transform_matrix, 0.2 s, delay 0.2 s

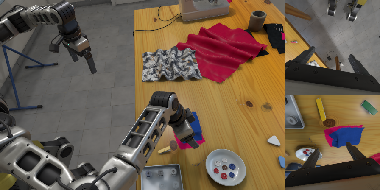R 465 -500 67, 32 -20 -93, 52 85 0, 87. L 400 -53 192, 0 0 -100, 0 100 0, 110. Camera 134 -697 693, 43 52 -74, 68 -72 -12
right matrix: -0.791 0.520 0.323 0.465 0.481 0.854 -0.197 -0.500 -0.378 -0.001 -0.926 0.067; gripper: 0.087
left matrix: -1.000 -0.001 0.000 0.400 -0.001 1.000 0.000 -0.053 0.000 0.000 -1.000 0.192; gripper: 0.110

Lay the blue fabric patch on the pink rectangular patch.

right matrix: -0.793 0.520 0.318 0.441 0.484 0.854 -0.192 -0.486 -0.371 0.002 -0.929 0.136; gripper: 0.110
